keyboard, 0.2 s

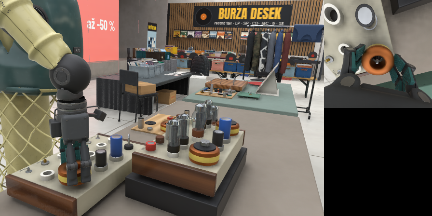R -197 306 561, 0 100 0, 49 0 -87, 75. Base. Camera 409, 1 25 97, 100 -4 0

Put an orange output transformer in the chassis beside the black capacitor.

> r1 w1 x10
